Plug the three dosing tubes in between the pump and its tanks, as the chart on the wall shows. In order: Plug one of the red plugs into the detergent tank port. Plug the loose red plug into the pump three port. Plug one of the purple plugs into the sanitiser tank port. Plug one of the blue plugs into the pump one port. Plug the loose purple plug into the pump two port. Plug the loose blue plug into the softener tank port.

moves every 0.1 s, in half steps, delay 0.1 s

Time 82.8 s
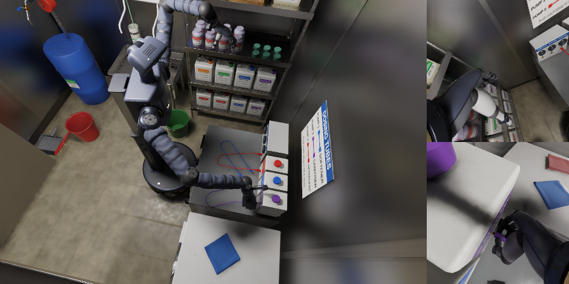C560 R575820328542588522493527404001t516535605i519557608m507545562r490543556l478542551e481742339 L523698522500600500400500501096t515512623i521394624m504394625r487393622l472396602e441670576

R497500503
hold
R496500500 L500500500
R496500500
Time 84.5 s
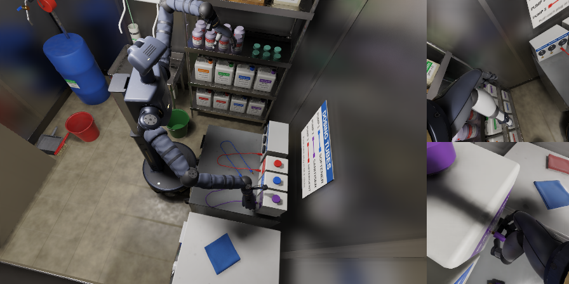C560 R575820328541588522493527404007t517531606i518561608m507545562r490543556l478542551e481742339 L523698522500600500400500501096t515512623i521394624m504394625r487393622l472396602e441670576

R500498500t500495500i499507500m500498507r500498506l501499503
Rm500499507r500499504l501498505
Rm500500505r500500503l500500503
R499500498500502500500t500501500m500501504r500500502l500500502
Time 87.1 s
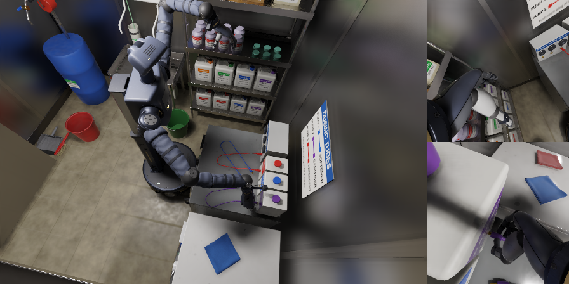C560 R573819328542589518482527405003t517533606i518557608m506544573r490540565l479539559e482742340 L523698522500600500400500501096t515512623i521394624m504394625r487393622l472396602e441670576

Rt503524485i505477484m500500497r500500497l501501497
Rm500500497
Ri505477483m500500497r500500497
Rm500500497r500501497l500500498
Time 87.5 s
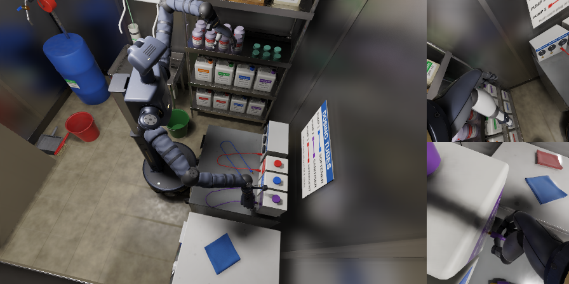C560 R573819328542589517482527405001t517534606i519557608m506544569r490540561l479540555e482742340 L523698522500600500400500501096t515512623i521394624m504394625r487393622l472396602e441670576

R502500499
R504500498m500500497r500501497l500500498
R508500499
R514500498
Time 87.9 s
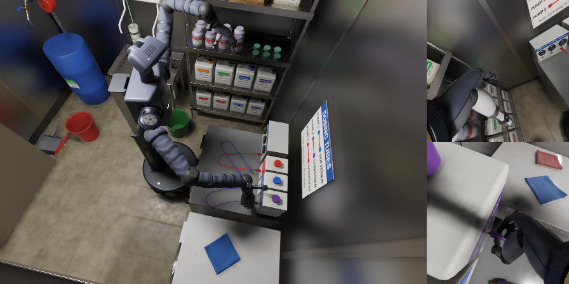C560 R573819328542589517482527405001t517534606i519557609m506544566r490541558l479540553e482742340 L523698522500600500400500501096t515512623i521394624m504394625r487393622l472396602e441670576

R516498497m500501498r499501499l500501499
R521498497
R523500497
R523500497r500502499l500501499
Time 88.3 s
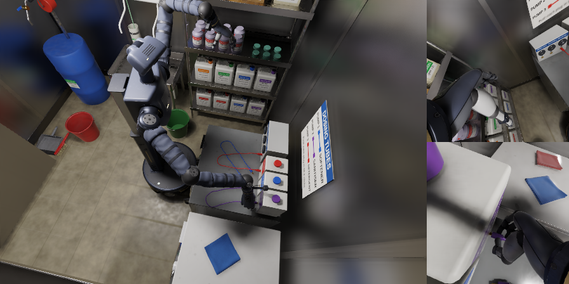C560 R573819328541589517481527406001t515535606i518557609m506545563r490542557l478541552e483742341 L522698522500600500400500502096t515512623i521394624m504394625r487393622l472396602e441670575

R522502499 L506502499
R522502499
hold
hold
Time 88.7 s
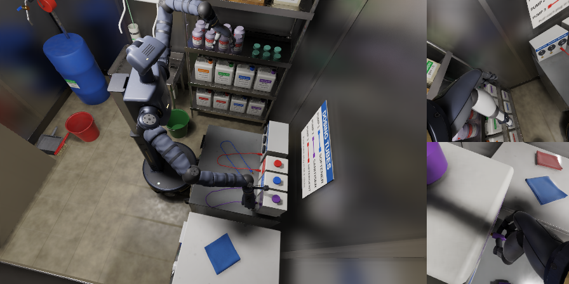C560 R574819328542589517481527406001t513535606i518557609m506545563r490543556l478542551e484743342 L522698523500600500400500502096t515512623i521394624m504394625r487393622l472396602e441670576

hold
R521500497 L511502495
R523502497
R523502499
hold
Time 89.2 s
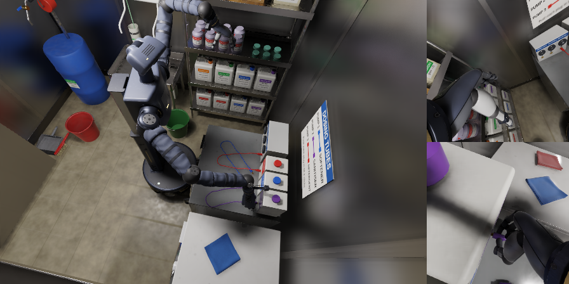C560 R574819328542589517481527406001t513535606i518557609m506545563r490543556l478542551e484743343 L522698522500600500400500502096t515512623i521394624m504394625r487393622l472396602e441670575

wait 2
R523502497
hold
R524502496
R524504496
hold
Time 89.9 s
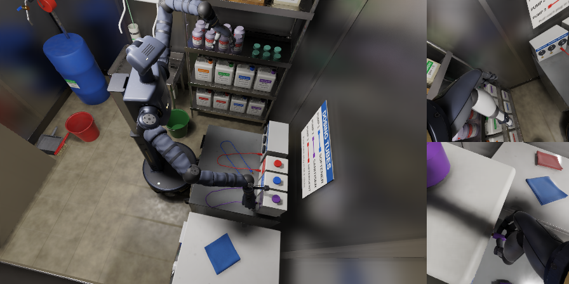C560 R575819328542589517481527406001t512535605i518557609m506545563r490543556l478542551e485743343 L522698523500600500400500501096t515512623i521394624m504394625r487393622l472396602e441670575

hold
hold
R524504496
R527504497
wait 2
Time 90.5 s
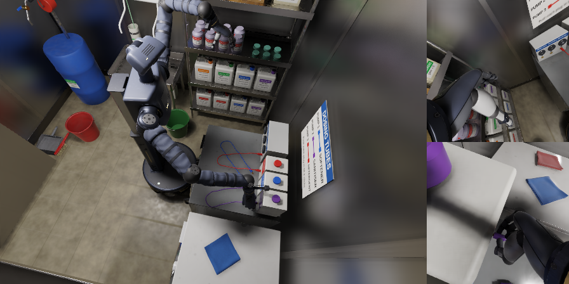C560 R575819328542589517481527406001t511535605i518557609m506545563r490543556l478542551e485743343 L522698523500600500400500501096t515512623i521394624m504394625r487393622l472396602e441670575

R524504496
hold
R524504496
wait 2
R514504498
R507502501
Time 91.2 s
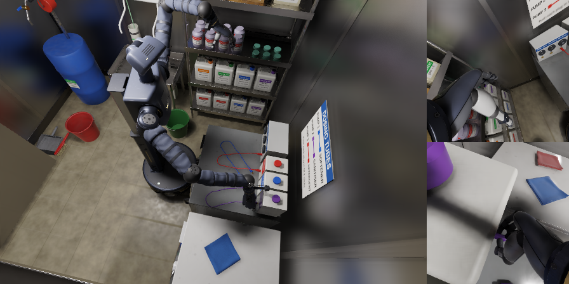C560 R575819328542589517481527406001t511535605i518557609m506545563r490543556l478542551e485743344 L522698523500600500400500501096t515512623i521394624m504394625r487393622l472396602e441670575

R499504503
R495502504
R496502506
hold
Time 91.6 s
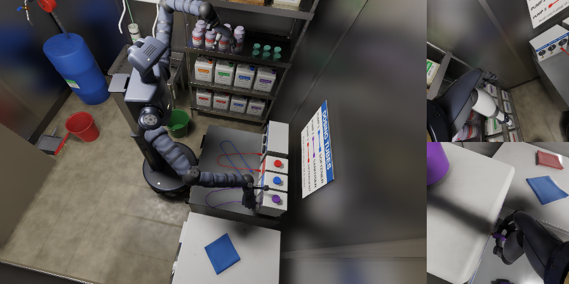C560 R574819328542589517481527406001t514535606i519557609m506545563r490543556l478542551e483742341 L523698522500600500400500501096t515512623i521394624m504394625r487393622l472396602e441670575

hold
R498502501t504517490i504481487
R499502503t501506497i501493496
Rt500499500i500501500
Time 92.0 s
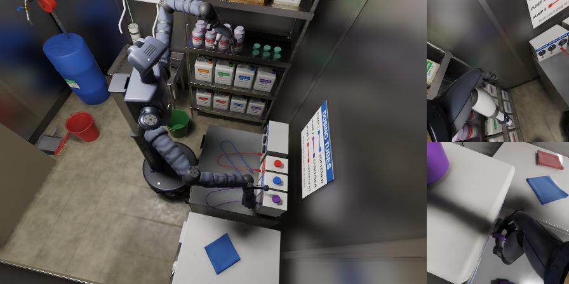C560 R574819328542589517482527406001t514535606i519557609m506545563r490543556l478542551e483742341 L523698522500600500400500501096t515512623i521394624m504394625r487393622l472396602e441670575

Rt500498500i500502500
Rt500496500i500502500
Rt500495500i500503500 L500500500
Rt501490500i499511499m500499505r500498504l500499504
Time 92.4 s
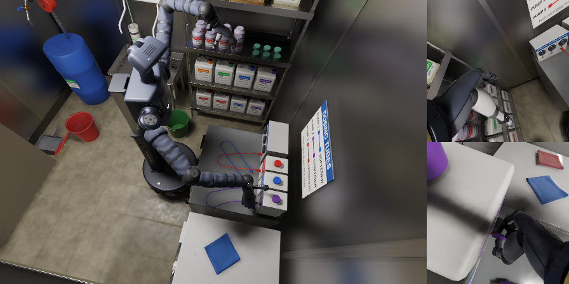C560 R574820328542589518482527405006t514532606i518561609m506545563r490543556l478542551e483743341 L523698522500600500400500501096t515512623i521394624m504394625r487393622l472396602e441670575

Ri499509499m500499506r500499503l500499503
Rt502497501i499506499m500500506r500498507l501498506
Rm500500506r500499504l500500503
Ri500499500m500500505r500500504l500501503
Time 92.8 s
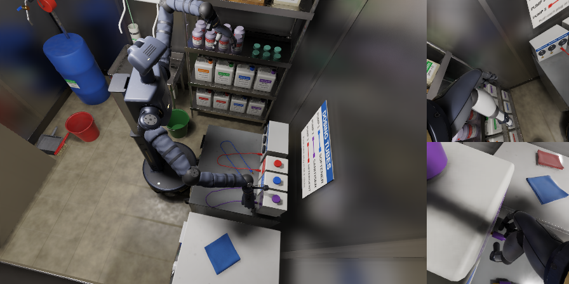C560 R574820328542589518482527405018t516524606i517570608m506544569r490541561l478540555e483743341 L523698522500600500400500501096t515512623i521394624m504394625r487393622l472396602e441670575

R494500501500502500500t501500500m500499504r500500502l500500502
R487500501500504500500r500500502
R484500503500506500500m500500501e492490491
R482498504500506500500r500500502l501500501
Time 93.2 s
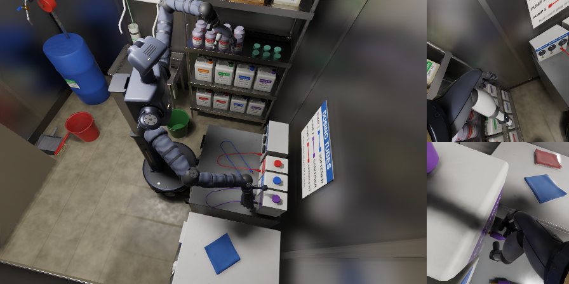C560 R572820328542589517480527406016t517525607i517569608m506543574r490541564l478540558e482742340 L523698522500600500400500501096t515512623i521394624m504394625r487393622l472396602e441670575

R485498505500504500500r500499501l501500501
R490500502500504500500r500499501
R496502500l500499501
hold
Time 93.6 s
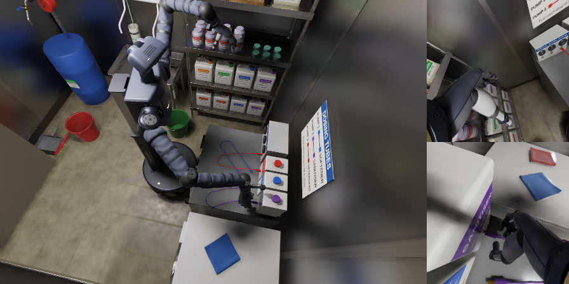C560 R570820329543589515477527407017t517525607i517569608m506544574r490540566l479540559e480741338 L523698522500600500400500501096t515512623i521394624m504394625r487393622l472396602e441670576

hold
hold
R497498503t500505500i500495500
R498496505
Ri500495500
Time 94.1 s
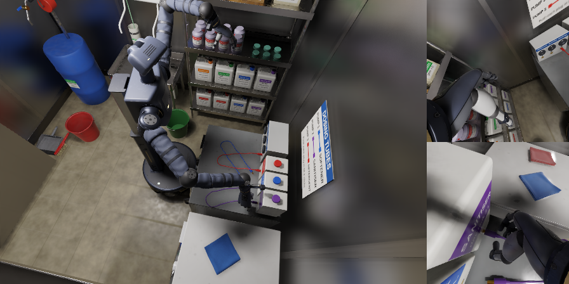C560 R569820329543589515477527407013t517527607i517566608m506544574r490540566l478539560e480741338 L523698522500600500400500501096t515512623i521394624m504394625r487393622l472396602e441670576

Rt501502500i501495500
Rt501502500i501495500
Ri501494500
Rt500503500i500494500
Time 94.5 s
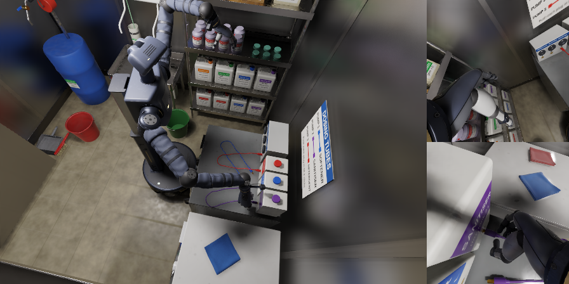C560 R569819329543589515476527407007t518530607i518560608m506543574r490540566l478539560e480741338 L523698522500600500400500501096t515512623i521394624m504394625r487393622l472396602e441670576

Rt500503500i501494500
Rt500504500i500499500
Rt500504499i500500499
Rt500504500
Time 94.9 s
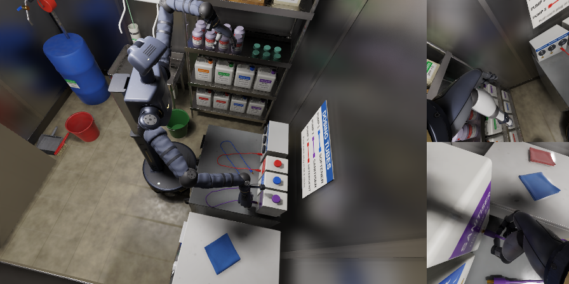C560 R569819329543589515476527407001t518534607i519556609m506543574r490540566l478539560e480741338 L523698522500600500400500501096t515512623i521394624m504394625r487393622l472396602e441670576

Rt500503498i501493497
Rt501511493i503486492m500500497r500500497l501500498
Rt502518487i504480486
Rt503518488i504482488m500500497r500500497l501500497
Rt502513492i503487492m500500497r500500497l501500497
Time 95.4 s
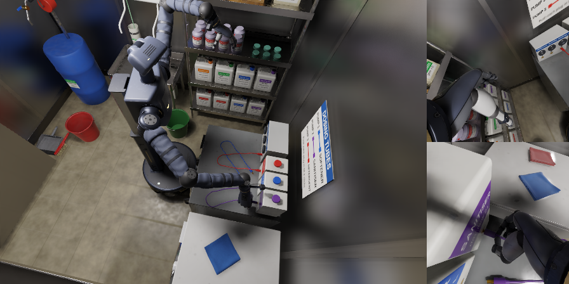C560 R569819329543589515476527407000t517536605i519554607m506543571r490540564l479539558e480741338 L523698522500600500400500501096t515512623i521394624m504394625r487393622l472396602e441670576

Rt501511494i502488494m500500497
Rt502514492i503486491m500500497r500500497l500500498
Rt503518489i504482488m500500497r500500497l500500498
R507500501t503520487i504480486m500500497l500500498
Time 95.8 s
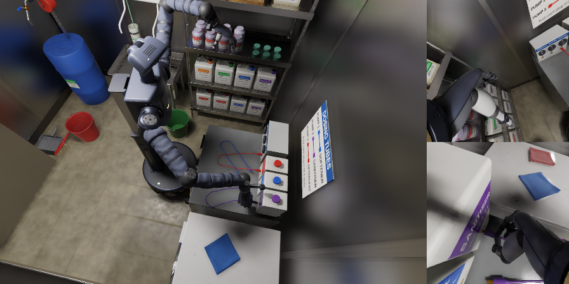C560 R569819329543589515476527407000t517537606i519553608m506544568r490540561l479539555e480741338 L523698522500600500400500501096t515512623i521394624m504394625r487393622l472396602e441670576

R511500500t504522485i505478484m500500497r500501497l500501498
R513498501t504523484i505478483m500500497l500501498
R518498501t504524483i505477482m500501498
R522500499r499501499l500501499
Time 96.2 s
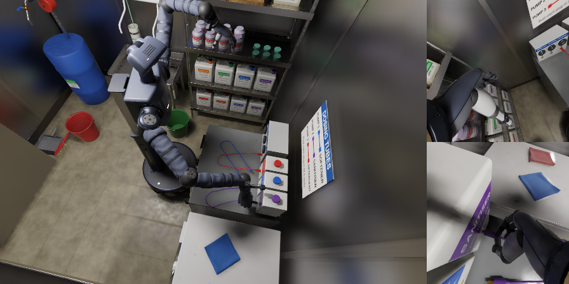C560 R569819329543589515476527407000t517537606i519553608m506544564r490541557l479540553e480741339 L523698522500600500400500502096t515512623i521394624m504394625r487393622l472396602e441670575

R521500497
R519498498
R523498497m500501499r500502499l500501499
R527498497
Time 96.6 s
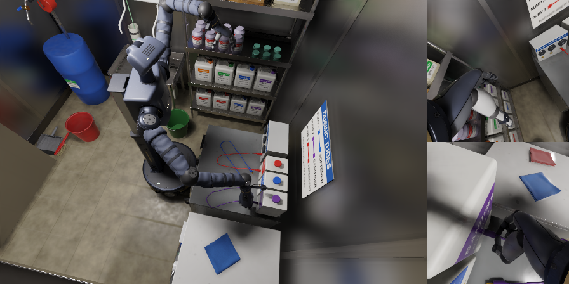C560 R570820329542589515476527407000t517537606i519553608m506545563r490541557l478541552e482742340 L522698522500600500400500502096t515512623i521394624m504394625r487393622l472396602e441670575

R529498496
hold
R530498498 L512504497
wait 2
R520498500502498499500
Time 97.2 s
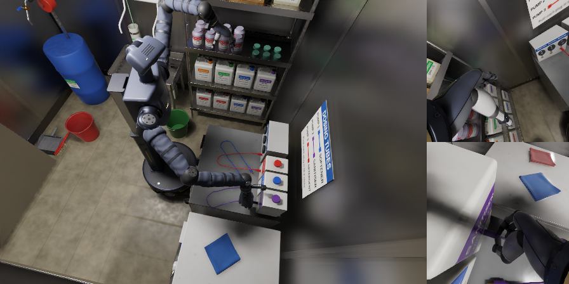C560 R570820329542589515476527407000t517537606i519553608m506546562r490543556l478542551e482742341 L522698522500600500400500502096t515512623i521394624m504394625r487393622l472396602e441670576

R508498503
R499498503
R493498505
R493496505
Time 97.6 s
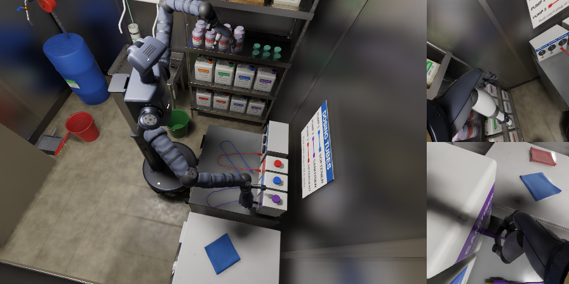C560 R570820329543589515477527407000t517537606i519553608m506546562r490543556l478542551e481741339 L523698522500600500400500501096t515512623i521394624m504394625r487393622l472396602e441670576

hold
R494498502 L498498501
hold
R498498501t504524482 B500500500
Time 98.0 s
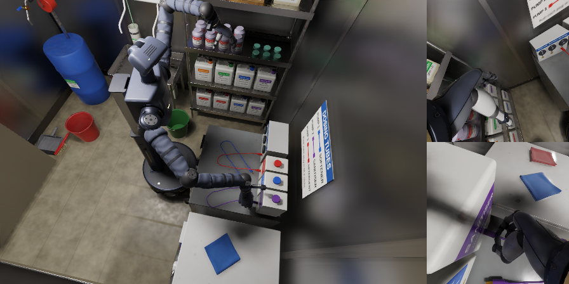C560 R570819329542589516477528407000t517537606i519553608m506546562r490543556l478542551e480741338 L524698522500600500400500501096t515512623i521394624m504394625r487393622l472396602e441670575

L496500502
hold
Ri505476480
hold
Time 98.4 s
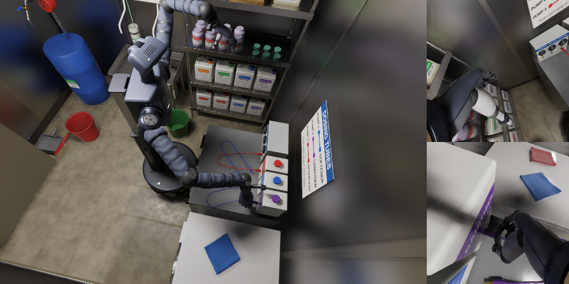C560 R570819329542589516477528407000t517537606i519553608m506546562r490543556l478542551e480741338 L524698522500600500400500501096t515512623i521394624m504394625r487393622l472396602e441670575

hold
R500498500
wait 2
Rt504521485i505480484m500499501r500500501l500500501
Rt502509494i502495493m500499505r500500503l501498503
Rt500493499i498511499m500497508r500498508l501497505
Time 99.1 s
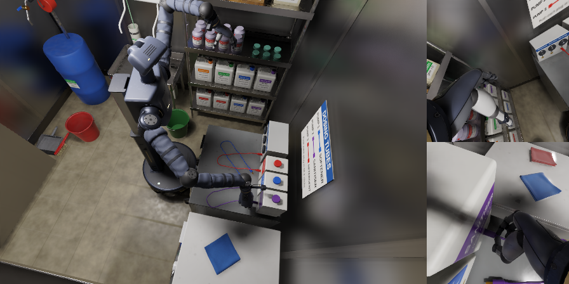C560 R570819329542589516477528407000t517537606i519553608m506545562r490543556l478542551e480741338 L523698522500600500400500501096t515512623i521394624m504394625r487393622l472396602e441670575

Rt500490500i498516499m500498509r500498508l501498504
Rt499486502i497516500m500500507r500498506l500499503
Rt499491502i498509501r500499503l500500502
Rt500496500i499502500m500501502
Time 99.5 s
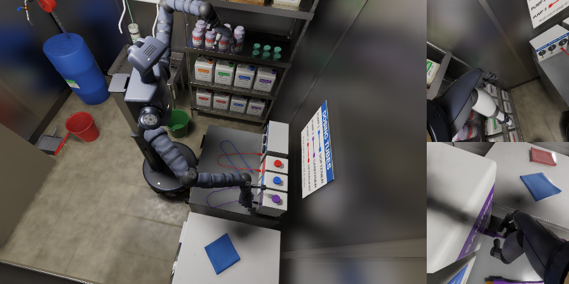C560 R570819329542589516477527407012t517528606i518567607m506543572r490541564l479539556e480741338 L523698522500600500400500501096t515512623i521394624m504394625r487393622l472396602e441670575

Rr500500501l501500502
R489490505
R476474510498498501500i500499500l500500502
R464458513498492501500
